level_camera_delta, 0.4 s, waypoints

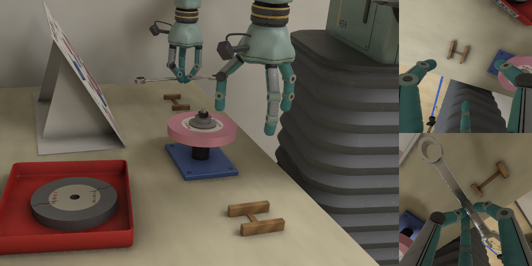R -18 386 1248, 0 100 0, 79 0 61, 9, tips 0 -6 145, 24 12 146, -5 3 145. L 119 293 782, 0 100 0, -93 0 36, 120, tips 0 68 146, 59 -34 147, -59 -34 147. Base. Camera 493, 3 40 92, 100 -6 0

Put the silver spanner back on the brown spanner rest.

R497515555500405500506t500521486i471485482m527484476 L500500500500500500501t500500500i500500500m501500500 B500500500
